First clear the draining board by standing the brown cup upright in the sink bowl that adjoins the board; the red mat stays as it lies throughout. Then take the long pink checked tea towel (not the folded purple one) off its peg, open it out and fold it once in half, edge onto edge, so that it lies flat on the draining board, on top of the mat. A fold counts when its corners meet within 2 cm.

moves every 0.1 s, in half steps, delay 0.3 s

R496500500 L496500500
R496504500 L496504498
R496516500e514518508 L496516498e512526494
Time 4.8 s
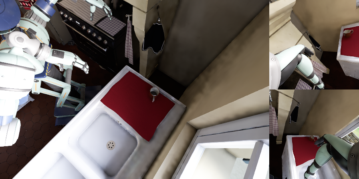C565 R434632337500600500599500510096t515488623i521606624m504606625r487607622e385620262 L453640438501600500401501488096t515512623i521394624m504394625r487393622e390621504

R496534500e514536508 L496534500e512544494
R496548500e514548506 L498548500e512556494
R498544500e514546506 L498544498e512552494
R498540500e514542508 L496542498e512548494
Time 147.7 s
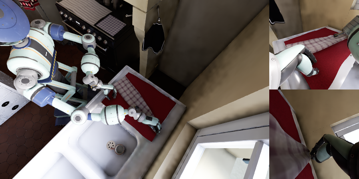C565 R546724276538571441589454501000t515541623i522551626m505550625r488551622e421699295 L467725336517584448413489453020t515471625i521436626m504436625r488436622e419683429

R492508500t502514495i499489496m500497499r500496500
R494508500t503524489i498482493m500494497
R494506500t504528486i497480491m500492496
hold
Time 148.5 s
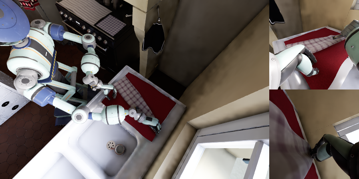C565 R547728276538571441589454501000t513546623i522548625m504549625r488547622e422700296 L467725336517584448413489453020t515471625i521436626m504436625r488435622e419683429

hold
Rt505520490i498488495m500495497r500503500
Rt503503498i499500499m500506500r500507500
Rt501485501i498514500m500513501r500517500
Rt501481502i499516501m500515501r500513500
Rt502482502i499517499m500512501r500508499
Rt502485502i499512499m500506500r500506500 Lr500500499
Rt503489501i499504500
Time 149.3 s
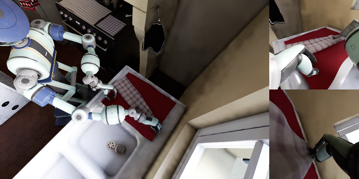C565 R547728276538571441589454501000t514543623i522551626m504555625r488555622e422700296 L467725336517584448413489453020t515471625i521436626m504436625r488435622e419683429

Rt503490501i500499500
R492502500498494504500
R492500502494488510500t504492501 Lr500500501
R494500504489480518500t504492502
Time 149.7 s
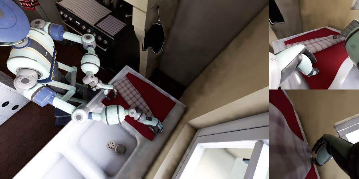C565 R547727276538571441589454501024t513528623i521568625m504566625r488566622e422699296 L467725336517584448413489453020t515471625i521436626m504436625r488435621e419683429

R496502504485470526500t504493502
R496502504485470524500t505494502
R496500502489478518500t505495501
R496502502492484514500t504497501
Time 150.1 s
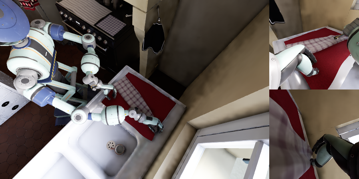C565 R547727277537571440592464515026t514525624i521566625m504566625r488567622e422696295 L467725336517584448413489453020t515471625i521436626m504436625r488435622e419683429

R494500504494486512500t503499501
R492500504496488508500t503501500
R490500504498492506500t503502500
R486498504498496502500t502503500
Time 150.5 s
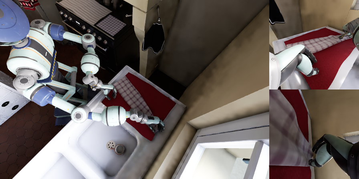C565 R549727278537571440592479532030t516522625i521566625m504566625r488567622e425692297 L467725336517584448413489453020t515471625i521436626m504436625r488435622e419683429

Rt502503500
Rt501504499
hold
Rt501503499
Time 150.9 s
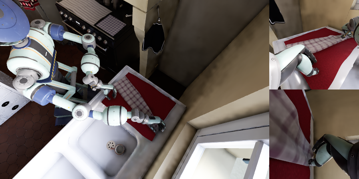C565 R549728278537571440591484537028t516524625i521566625m504566625r488567622e425690298 L467725336517584448413489453020t515471625i521436626m504436625r488435622e419683429

hold
hold
R486492502t500501500m500498500r500499500 Lr500499500
R486488502t499504500i500496500m500496500r500496500
R486484504m500496500
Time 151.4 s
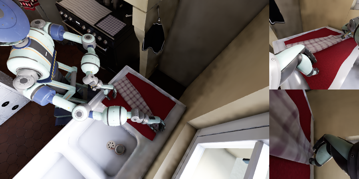C565 R549728278537571441591483537024t516527624i521566625m504566625r488567622e425691298 L467725336517584448413489453020t515471625i521436626m504436625r488435622e419683429

R486480504t499501500i500499500m500499500r500497500
R484478502t500506498i500497499m500497499r500495500
R482480503502502498500t499500500i500499500m500499500r500499500
R480484501502504498500t500501500m500499500r500499500
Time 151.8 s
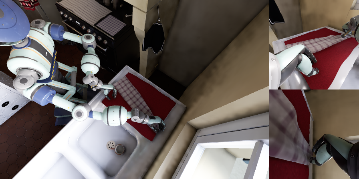C565 R550726278537571441591483537017t515531624i521563625m504563625r488563622e425690298 L467725336517584448413489453020t515471625i521436626m504436625r488435622e419683429

R478486501502504496500t501508498i500496499m500498499r500497500
R480488501502504496500t502516495i500491497m500495498r500501500
R484492500502502498500t500497501i500501500m500501500r500502500
Rt499492503i500504502
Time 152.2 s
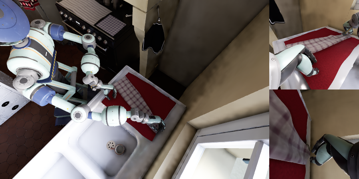C565 R548722278537571441592481535012t515534623i521561625m504561625r488560622e424690295 L467725336517584448413489453020t515471625i521436626m504436625r488435622e419683429

hold
R490498500
hold
Rt500499500
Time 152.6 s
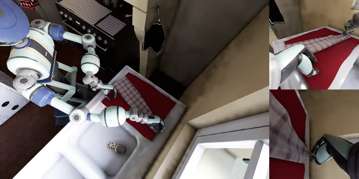C565 R548721278537571441592480534012t515534624i521561625m504561625r488562622e423690293 L467725336517584448413489453020t515471625i521436626m504436625r488435622e419683429

hold
R488498502 Lr499500500
R488502500
R486506498
R484506498
R486506498
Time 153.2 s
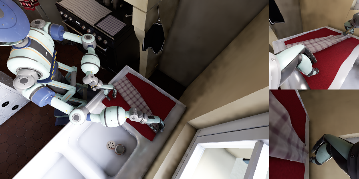C565 R547721277537571441592480534015t515532624i521562626m504562625r488562622e423691293 L467725336517584448413489453020t515471625i521436626m504436625r487435621e419683429

R490508500 Lr501500500
R492508504
R494508506
R494508504
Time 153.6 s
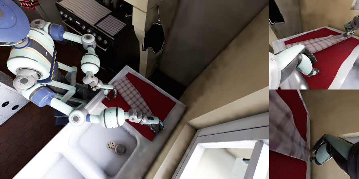C565 R547723276537571441592480534015t515532624i521562626m504562625r488562622e422692292 L467725336517584448413489453020t515471625i521436626m504436625r487435621e419683429

R492508504
R492508502
R492506504
R490506504
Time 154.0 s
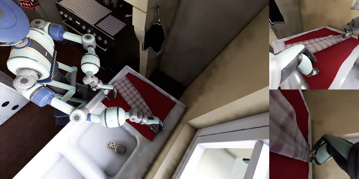C565 R547726277537571441592480534015t515532624i521562626m504562625r488562622e423692294 L467725336517584448413489453020t515471625i521436626m504436625r488435621e419683429

R488508502
R488508502
R488506502
hold
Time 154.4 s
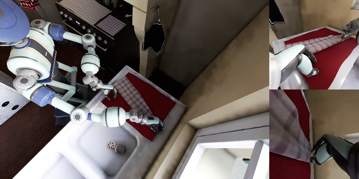C565 R548728277537571441592480534015t515531624i521562626m504562625r488562622e423693295 L467725336517584448413489453020t515471625i521436626m504436625r488435621e419683429

R488502502
Rt502501500
hold
Rt503501500
Rt502504500i500496500m500497501r500496500
Rt501505500i500494500m500496500r500495500
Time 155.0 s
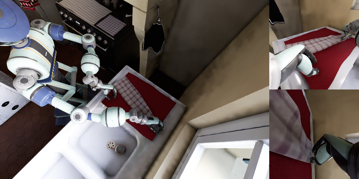C565 R548728277538571441592480534015t514532624i521562626m504562625r488562622e423693295 L467725336517584448413489453020t515471625i521436626m504436625r488435621e419683429

Rt501505500i500493500m500495500r500495500
Rt501506500i500492499m500494500r500494500
R488502502500502500500t501505500i500491499m500495500r500495500
Rt501505500i500491499m500495500r500494500
Rt501505500i500498499m500494500r500494500
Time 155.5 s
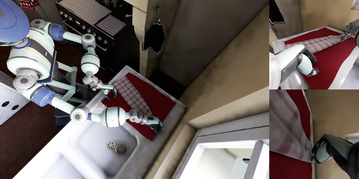C565 R548728277538571441592480534007t514536625i521558627m504557625r488557622e423693295 L467725336517584448413489453020t515471625i521436626m504436625r488435621e419683429

Rt501506500i500500499m500495500r500494500
Rt501506499i500502499m500495499
Ri500498499m500499499
Rt501507497i500492497m501497498
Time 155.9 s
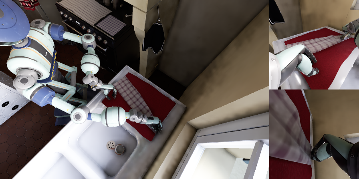C565 R548728278537571440592480534000t514541625i521552626m504550626r487549622e423693295 L467725336517584448413489453020t515471625i521436626m504436625r488435621e419683429

Rt502511496i499489497m501496498
Ri499489497
hold
hold
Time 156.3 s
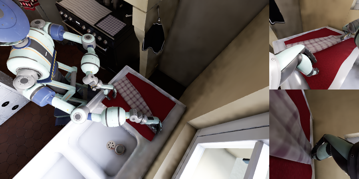C565 R548728278537571440592480534000t514543624i521551626m504549625r488547622e423693295 L467725336517584448413489453020t515471625i521436626m504436625r488435621e419683429

Rt502511496
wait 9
R486504502
R486502504
R486502506
R486502506
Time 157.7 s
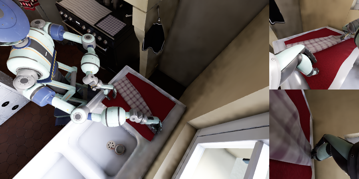C565 R548728278537571440592480534000t513542625i521549625m504549626r488547622e423693295 L467725336517584448413489453020t515471625i521436626m504436625r488435621e419683429

R486502508
hold
R488502504
hold
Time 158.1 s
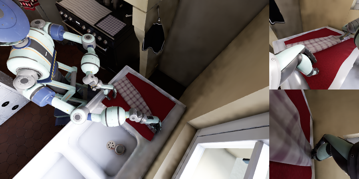C565 R547728279537571440592480533000t513542625i521549625m504549626r488547622e422694294 L467725336517584448413489453020t515471625i521436626m504436625r488435621e419683429

hold
hold
R490498502t502509497i499495498m500498499r500502500
R490494502t502499499i500505501m500507501r499510501
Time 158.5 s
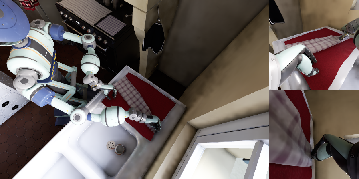C565 R547728279537571440592480534000t513542625i521549625m504549625r488547622e422694294 L467725336517584448413489453020t515471625i521436626m504436625r488435621e419683429

R490488500t502488500i501513501m500512501r500514500
R490480500t502485500i501517501m500514501r500516500
R492470500i500515500m500511499r501509499
R492464500t500494500i499508499m500507499r500507500
R490460500r500504500
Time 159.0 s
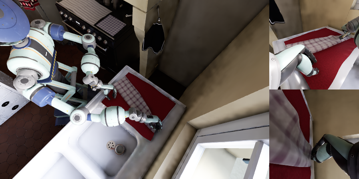C565 R547726279537571440592480533011t515533624i522559626m504560626r487560622e422694293 L467725336517584448413489453020t515471625i521436626m504436625r488435621e419683429

R492458502
R492464502
R492474502
R492486500
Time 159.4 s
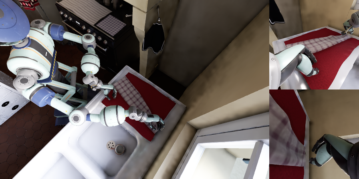C565 R547718279537571440592480533024t515527624i521566625m504566625r487567622e422691292 L467725336517584448413489453020t515471625i521436626m504436625r488435621e419683429

hold
hold
R490498498504506494500
R488496496508514488500
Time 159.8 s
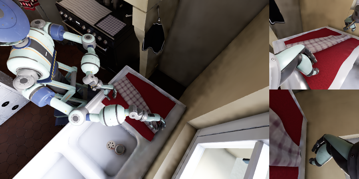C565 R547715279537571440592480533025t515527624i521567625m504566625r487568622e423689292 L467725336517584448413489453020t515471625i521436626m504436625r488435621e419683429

R486494490515526482500e513504524
R486494486521536475500e513506528
R484492482523540471500
R484492484525544469500 Lr499500500
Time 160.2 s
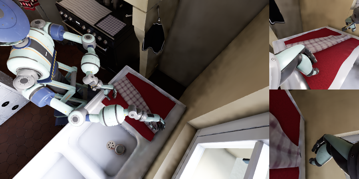C565 R546714278536572441593471522025t515527624i521567625m504566625r487568622e421691291 L467725336517584448413489453020t515471625i521436626m504436625r488435621e419683429

R482494483525544469500
R482494483523544469500
R482494483525546469500 Lr500499501
R482492483525546469500
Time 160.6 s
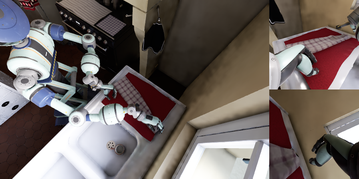C565 R543713274534575443585450485025t515527624i521567625m504566625r487568622e421695292 L467725336517584448413489453020t515471625i521436626m504436625r487435621e419683429

R482492485525544469500
R480492485525544469500
R480492485523544469500
R480492485521540473500
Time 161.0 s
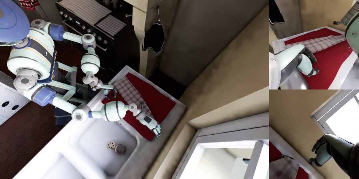C565 R541713271533577446565440453025t515527624i521567625m504566625r487568622e423697297 L467725336517584448413489453020t515471625i521436626m504436625r487435622e419683429

R480492489515530480500
R480494495510520488500
R480498499504512494500 Lr500499500
R482496501502504498500
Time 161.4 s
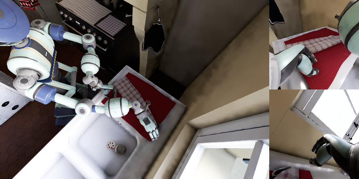C565 R539711268534579449533440428025t515527624i521567625m504567625r487568622e428693306 L467725336517584448413489453020t515471625i521436626m504436625r487435622e419683429

hold
Lr501500500
hold
hold
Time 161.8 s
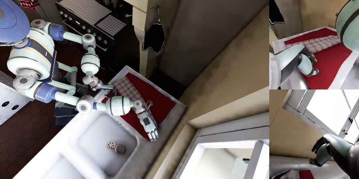C565 R539711267533580449525441424025t515527624i521567625m504567625r487568622e430690310 L467725336517584448413489453020t515471625i521436626m504436625r487435622e419683429

hold
R480494503 L496492500r499499499
R474488501 L496484500
R464478499500498498500 L498472500r499500500
R456472499 L498464504
R452464499e487506472 L497460520496496502500
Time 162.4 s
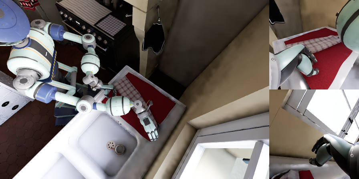C565 R538711267533580449526441424025t515527624i521567625m504567625r487568622e429691308 L467724336517584448413489453020t515471625i521436626m504436625r488435621e419682429

R450460499 L499458542490492504500e509486542
R448458499 L502458568484486504500e510474576
R450458501 L502462586478484507500e507496594
R456460499 L503464596476482509500
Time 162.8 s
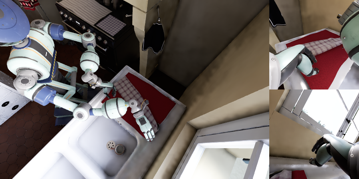C565 R530704267534579449526440424025t515527624i521567625m504567625r487568622e422697296 L467717339517583447414487451020t515471625i521436626m504436625r487435621e421678434

R462472499 L501470600476482511500
R472478499 L505472596476482509500
R480484499 L511480592478480509500e483520591
L516492588476480511500e478524583
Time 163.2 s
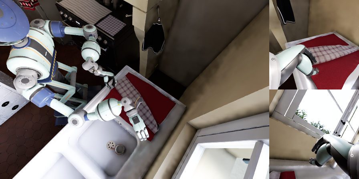C565 R521696267534579450526440424025t515527624i521567625m504567625r487568622e418698288 L469708357521574436421474444020t515471625i521436626m504436625r487435621e421679455

L518502586476480511500e474532575
R496496500 L522508585476480509500e470534571
L522510581476482509500
L522510581476480509500
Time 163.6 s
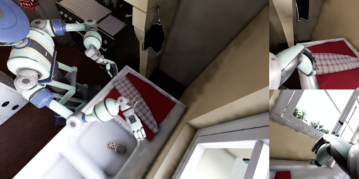C565 R518694267534579450526441424025t515527624i521567625m504567625r487568622e417698287 L472705377527563427433458439020t515471625i521436626m504436625r487435621e416683474

L520508581476480509500
L520510579478482509500
L518508572480484507500e467518543
L514506556484486504500
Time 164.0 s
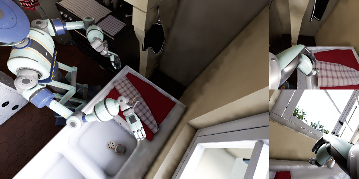C565 R518694267534579450526441424025t515527624i521567625m504567625r487568622e417698287 L478707395534551421445443439020t515471625i521436626m504436625r487435621e408690489

L509504536488490504500
L502502516
hold
hold
